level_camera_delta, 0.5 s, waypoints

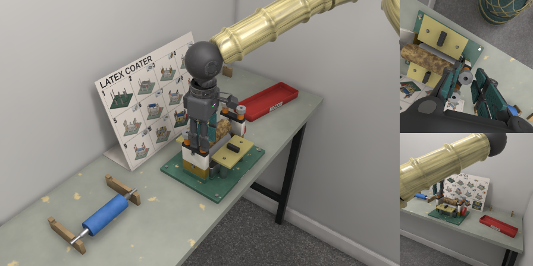R 9 614 727, 0 100 0, -44 0 -90, 34. Base. Camera 792, 0 63 77, 100 0 0

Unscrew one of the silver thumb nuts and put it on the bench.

R501500501501622500500 B500500500
